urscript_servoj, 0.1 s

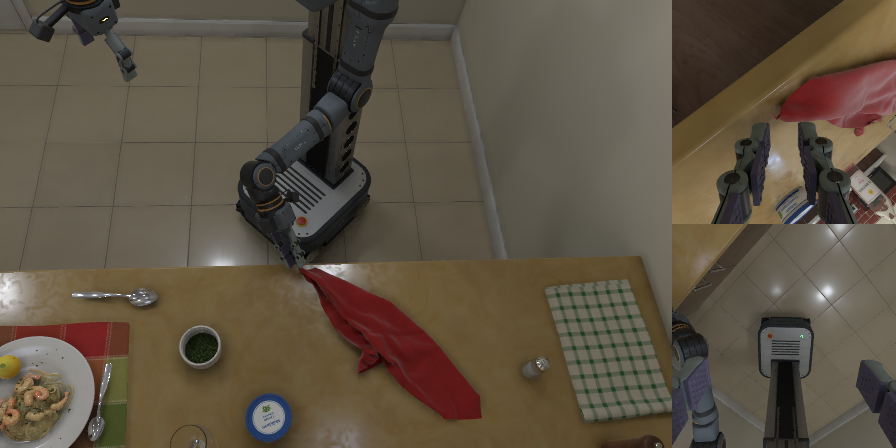R joints 106 -23 11 7 -115 25, 607 27 501, 0 0 -100, 0 -100 0, 106. L joints 9 5 83 -39 -80 -157, 512 404 40, 18 68 -71, -40 71 58, 22. Torso joints 903. Camera 918 759 1295, -39 -24 -89, -66 75 8
servoj([1.8510, -0.4016, 0.1891, 0.1183, -2.0149, 0.4379]) # right
rq_move(0) # right
servoj([0.1486, 0.0834, 1.4443, -0.6801, -1.3915, -2.7411]) # left
rq_move(201) # left
set_torso([0.903])

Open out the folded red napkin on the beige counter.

servoj([1.8504, -0.4014, 0.1902, 0.1182, -2.0162, 0.4377]) # right
servoj([0.1376, 0.0608, 1.4956, -0.6988, -1.4243, -2.7645]) # left
